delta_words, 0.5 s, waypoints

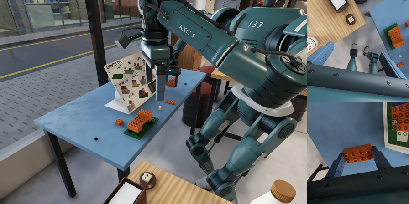R 129 518 1150, 0 100 0, -86 0 51, 63. L 3 216 461, 0 100 0, -26 0 97, 110. Base. Camera 575, 0 50 86, 100 0 0

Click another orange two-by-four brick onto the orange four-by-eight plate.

R left 81 up 54 near 166 tipaway 0 close 10 L right 0
